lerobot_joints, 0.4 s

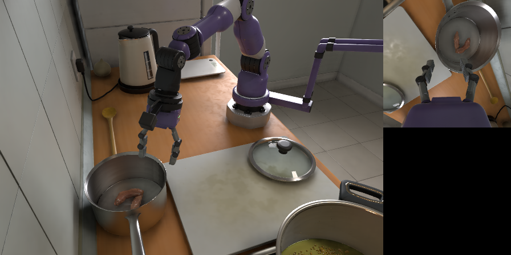R joints 9 32 76 0 56 -26, 441 -70 141, 28 -4 -96, 27 -95 12, 56. Camera 800 205 543, -71 -38 -59, -47 88 -1
{"j1.pos": 9.0, "j2.pos": 31.6, "j3.pos": 75.6, "j4.pos": 0.1, "j5.pos": 56.5, "j6.pos": -26.0, "grip.pos": 68}

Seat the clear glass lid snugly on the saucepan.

{"j1.pos": 0.5, "j2.pos": 12.1, "j3.pos": 103.0, "j4.pos": -0.1, "j5.pos": 49.1, "j6.pos": -17.9, "grip.pos": 68}
